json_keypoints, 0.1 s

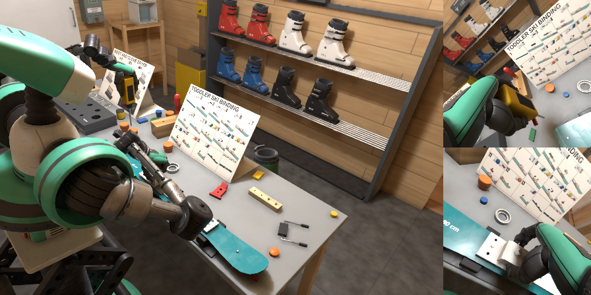R 363 47 82, -2 3 -100, 100 0 -2, 36, tips 16 20 124, 24 72 126, 7 72 125, -10 43 56, -22 42 51. L 432 302 311, 0 1 -100, -100 1 0, 36, tips 15 -21 125, 22 -72 125, 5 -72 126, -13 -63 121, -28 -68 109. Base. Camera -129 -750 817, 61 57 -55, 70 -71 5
{"right": {"points": [366.0, 43.5, 202.1, 335.3, 47.5, 82.8, 391.6, 47.4, 81.5], "thumb": [15.7, 20.3, 124.1], "index": [23.8, 71.6, 125.6], "middle": [6.6, 71.6, 125.0], "ring": [-10.0, 43.2, 55.8], "little": [-21.8, 41.7, 51.0]}, "left": {"points": [431.7, 300.7, 431.2, 404.0, 302.1, 311.2, 459.8, 301.8, 311.3], "thumb": [15.3, -21.0, 124.5], "index": [21.8, -71.9, 125.4], "middle": [5.3, -71.8, 125.8], "ring": [-12.8, -62.7, 121.1], "little": [-27.8, -67.6, 109.5]}, "base": [0.0, 0.0, 0.000]}

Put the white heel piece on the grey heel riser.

{"right": {"points": [365.7, 43.4, 199.6, 342.5, 47.4, 80.1, 383.9, 47.4, 79.2], "thumb": [18.0, 46.4, 117.0], "index": [22.6, 57.8, 122.2], "middle": [6.0, 58.9, 120.9], "ring": [-10.1, 43.5, 55.6], "little": [-21.1, 40.8, 51.9]}, "left": {"points": [431.3, 300.4, 432.4, 411.1, 301.7, 312.4, 452.0, 301.5, 312.5], "thumb": [18.6, -57.1, 112.5], "index": [20.5, -49.0, 118.4], "middle": [4.3, -59.8, 122.3], "ring": [-12.8, -63.8, 121.1], "little": [-27.7, -67.5, 109.4]}}
